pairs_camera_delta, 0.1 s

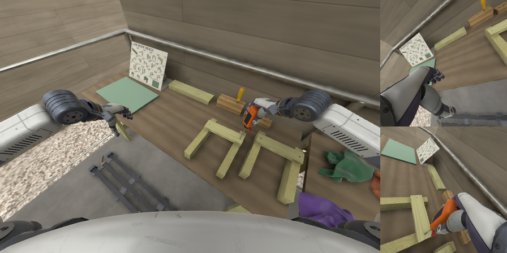R 273 -40 578, -17 54 83, -25 -83 49, 39, tips 11 15 128, 20 70 129, 2 68 124, -10 42 58, -22 41 53. L -289 -7 553, 0 62 79, -26 76 -60, 81, tips 15 1 124, 21 -95 125, 4 -95 126, -12 -96 122, -28 -97 106. Base. Head 0 52. Camera 685, 0 -62 -79

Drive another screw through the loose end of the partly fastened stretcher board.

R: position x=+1 y=+7 z=+8 rotation rx=-0.5 ry=+0.2 rz=+0.4 grip=-15 thumb thumb_x=+1 thumb_y=+21 thumb_z=-1 index index_x=+0 index_y=-8 index_z=-1 middle middle_x=+1 middle_y=-15 middle_z=-6 ring ring_x=+0 ring_y=+0 ring_z=+0 little little_x=+0 little_y=+0 little_z=+0 | L: position x=+1 y=-1 z=+1 rotation rx=-0.1 ry=+0.0 rz=+0.0 grip=+1 thumb thumb_x=+0 thumb_y=+0 thumb_z=+0 index index_x=+0 index_y=+0 index_z=+0 middle middle_x=+0 middle_y=+0 middle_z=+0 ring ring_x=+0 ring_y=+1 ring_z=+0 little little_x=+0 little_y=+0 little_z=+0 | base forward=+0 left=+0 turn_left=+0.0 | head pan=-0.1 tilt=+0.0
